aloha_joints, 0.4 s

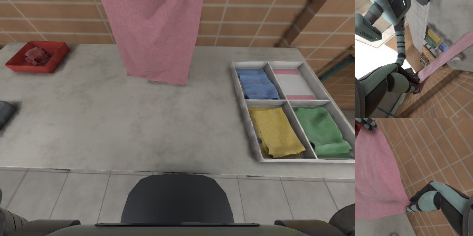R joints 135 49 -74 77 119 -105 74, 585 -54 414, 12 -12 -99, 96 27 8, 0, tips 12 32 106, 17 43 106, 5 42 107. L joints 81 69 -24 85 163 -75 -105, 581 173 414, 72 -67 -17, 68 73 0, 0, tips 9 -38 105, 18 -40 105, 1 -41 106. Torso joints 158. Base. Head 0 49. Camera 191 1 450, 46 0 -89, 0 -100 0
[1.414, 1.212, -0.423, 1.487, 2.839, -1.315, -1.825, 0.00, 0.009, -0.038, 0.105, 0.018, -0.040, 0.105, 0.001, -0.041, 0.106, 2.349, 0.852, -1.287, 1.344, 2.079, -1.826, 1.291, 0.00, 0.012, 0.032, 0.106, 0.017, 0.043, 0.106, 0.005, 0.042, 0.107, 0.158, 0.000, 0.000, 0.000, 0.000, 0.849]

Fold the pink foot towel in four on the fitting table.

[1.426, 1.201, -0.439, 1.471, 2.815, -1.311, -1.815, 0.00, 0.015, -0.060, 0.096, 0.016, -0.026, 0.099, 0.004, -0.033, 0.102, 2.332, 0.844, -1.275, 1.320, 2.064, -1.810, 1.261, 0.00, 0.015, 0.060, 0.096, 0.016, 0.027, 0.099, 0.004, 0.032, 0.102, 0.158, 0.000, 0.000, 0.000, 0.000, 0.849]
